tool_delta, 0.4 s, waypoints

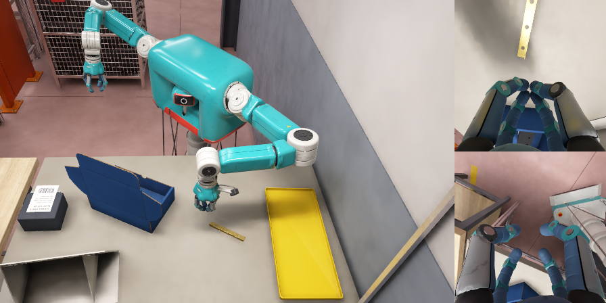R -520 888 1274, -10 99 -9, 97 7 -25, 39, tips 0 -26 123, 27 0 123, 0 26 123, -26 0 123. L -6 932 689, 1 100 0, 53 0 -85, 5, tips 0 8 123, 12 0 124, 0 -10 124, -9 0 124. Base. Camera 1061, 5 70 72, 100 -7 0

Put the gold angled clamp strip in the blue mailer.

R500500500500500500501t500500500i499500500m500500500r500500500 L510511515500500505520t500511500i507500500m500491500r490500499 B500500500
